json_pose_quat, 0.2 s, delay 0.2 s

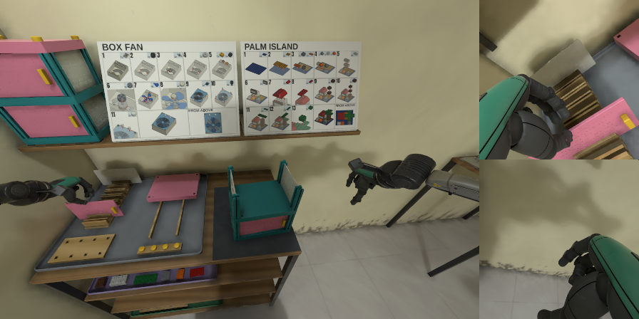R 439 -436 992, 3 6 -100, 92 -39 0, 44, tips 15 6 125, 15 87 125, 6 43 75, -10 40 66, -21 39 60. L 557 517 936, 14 -1 -99, -99 1 -14, 15, tips 15 -32 124, 24 -62 125, 6 -62 125, -10 -40 66, -22 -40 60. Base. Head -6 36. Camera 100 -9 1429, 79 -9 -61, -11 -99 0
{"right": {"position": [0.439, -0.436, 0.992], "rotation": [0.018, -0.833, -0.553, -0.030], "gripper": 0.044, "thumb": [0.015, 0.006, 0.125], "index": [0.015, 0.087, 0.125], "middle": [0.006, 0.043, 0.075], "ring": [-0.010, 0.040, 0.066], "little": [-0.021, 0.039, 0.060]}, "left": {"position": [0.557, 0.517, 0.936], "rotation": [0.047, -0.701, 0.710, -0.051], "gripper": 0.015, "thumb": [0.015, -0.032, 0.124], "index": [0.024, -0.062, 0.125], "middle": [0.006, -0.062, 0.125], "ring": [-0.010, -0.040, 0.066], "little": [-0.022, -0.040, 0.060]}, "base": [0.000, 0.000, 0.000], "head": [-0.106, 0.628]}

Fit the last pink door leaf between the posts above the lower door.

{"right": {"ring": [-0.010, 0.041, 0.066]}, "left": {"position": [0.556, 0.517, 0.927], "rotation": [0.051, -0.704, 0.707, -0.048], "middle": [0.007, -0.062, 0.125], "ring": [-0.010, -0.039, 0.066], "little": [-0.021, -0.040, 0.060]}}
